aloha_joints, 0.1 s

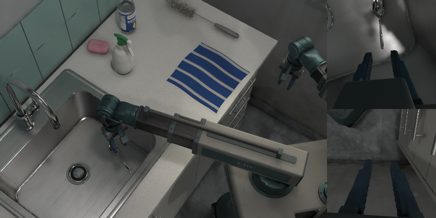R joints -21 2 20 0 -89 69, 448 -20 875, 1 0 -100, 75 66 1, 30. L joints 61 63 89 -4 -96 -34, 294 639 877, -11 -6 -99, 45 -89 0, 30. Torso joints 624. Camera -434 613 2436, 48 -9 -87, -17 -99 1
[1.060, 0.063, 0.089, -0.070, -1.677, -0.594, 0.37, -0.359, 0.002, 0.020, 0.001, -1.560, 1.203, 0.37, 0.624]

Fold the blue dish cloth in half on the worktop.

[1.063, 0.062, 0.088, -0.068, -1.672, -0.596, 0.37, -0.359, 0.002, 0.020, 0.001, -1.561, 1.203, 0.37, 0.649]
